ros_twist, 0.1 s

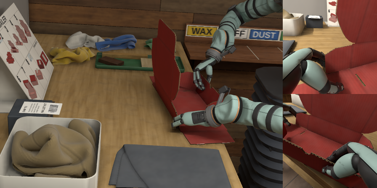R 352 -88 46, -15 48 -86, 97 22 -5, 0, tips 13 35 104, 18 44 105, 4 46 105. L 443 171 25, 13 -73 -67, -98 -21 5, 44, tips 13 -11 105, 18 -68 105, 3 -68 105. Base. Camera 615 1386 645, -2 -92 -40, -100 -1 7

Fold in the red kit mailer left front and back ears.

right_twist: {linear: {x: 0.000, y: 0.000, z: 0.000}, angular: {x: 0.00, y: 0.00, z: 0.00}}
right_gripper: {position: 0.000}
right_thumb: {thumb_x: 0.000, thumb_y: 0.000, thumb_z: 0.000}
right_index: {index_x: 0.000, index_y: 0.000, index_z: 0.000}
right_middle: {middle_x: 0.000, middle_y: 0.000, middle_z: 0.000}
left_twist: {linear: {x: -0.052, y: -0.007, z: 0.010}, angular: {x: -0.02, y: -0.02, z: -0.07}}
left_gripper: {position: 0.044}
left_thumb: {thumb_x: 0.000, thumb_y: 0.000, thumb_z: 0.000}
left_index: {index_x: 0.000, index_y: 0.000, index_z: 0.000}
left_middle: {middle_x: 0.000, middle_y: 0.000, middle_z: 0.000}
cmd_vel: {linear: {x: 0.000, y: 0.000}, angular: {z: 0.00}}
